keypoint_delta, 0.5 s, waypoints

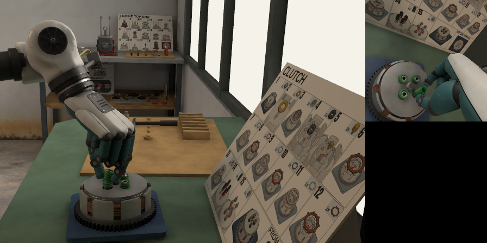R -110 282 654, -5 100 -1, 94 4 -34, 4, tips 15 32 124, 16 58 126, 6 44 65, -10 42 57, -21 41 52. Base. Camera 1175, 1 28 96, 100 -4 0

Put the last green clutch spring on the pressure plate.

R499504502506500497498499500t501507498i501494498m500500501r500500501l500500500 B500500500
